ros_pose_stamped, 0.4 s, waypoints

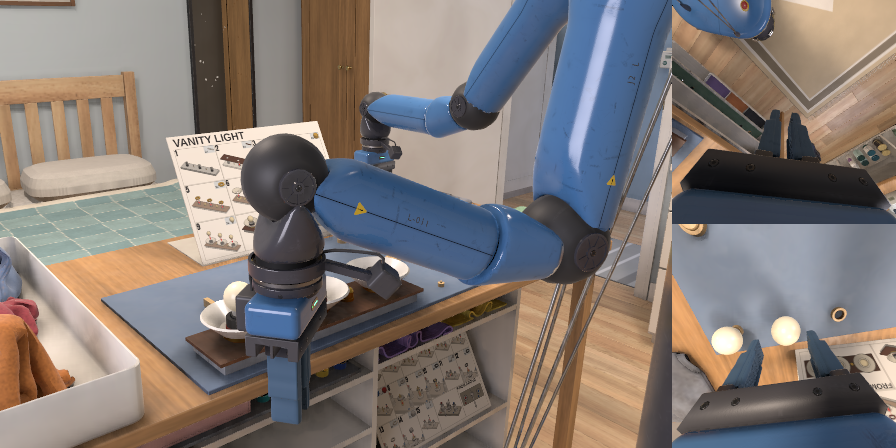R 475 -568 898, 0 0 -100, 58 81 0, 62. L 370 420 967, 0 0 -100, 0 100 0, 14. Base. Camera 199 927 1319, 23 -92 -31, -97 -24 0
right_pose: {position: {x: 0.4746, y: -0.5684, z: 0.8978}, orientation: {x: 0.307, y: 0.952, z: -0.001, w: 0.000}}
right_gripper: {position: 0.0621}
left_pose: {position: {x: 0.3698, y: 0.4203, z: 0.9668}, orientation: {x: -0.002, y: -1.000, z: 0.002, w: 0.001}}
left_gripper: {position: 0.0144}
base: {forward: 0.0000, left: 0.0000, turn_left: 0.000}

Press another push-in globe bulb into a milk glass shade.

right_pose: {position: {x: 0.4748, y: -0.5637, z: 0.8486}, orientation: {x: 0.307, y: 0.952, z: -0.001, w: 0.001}}
left_pose: {position: {x: 0.3698, y: 0.4204, z: 0.9668}, orientation: {x: -0.002, y: -1.000, z: 0.002, w: 0.001}}
base: {forward: -0.0001, left: -0.0001, turn_left: 0.000}
